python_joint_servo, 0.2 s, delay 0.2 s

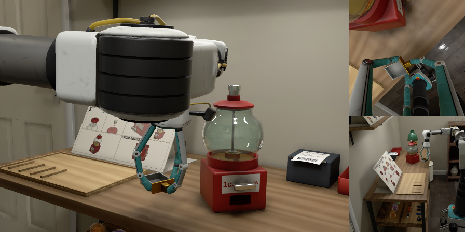R joints 73 81 -66 112 -88 84 16, 450 -327 74, 8 16 -98, -96 -25 -12, 43, tips 0 -31 199, 15 9 196, -29 18 200. Torso joints 279. Base. Camera -169 -898 359, 74 65 -15, 66 -75 0
arm.servo_j([1.269, 1.411, -1.155, 1.963, -1.531, 1.468, 0.277])
arm.gripper.move(0.043)
arm.move_thumb(0.000, -0.031, 0.199)
arm.move_index(0.015, 0.009, 0.196)
arm.move_middle(-0.029, 0.018, 0.200)
torso.move(0.279)
base.move(0.000, 0.000, 0.000)

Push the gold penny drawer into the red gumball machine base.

arm.servo_j([1.172, 1.555, -1.169, 1.713, -1.408, 1.331, 0.028])
arm.gripper.move(0.027)
arm.move_thumb(0.000, -0.019, 0.197)
arm.move_index(0.011, 0.006, 0.196)
arm.move_middle(-0.014, 0.004, 0.195)
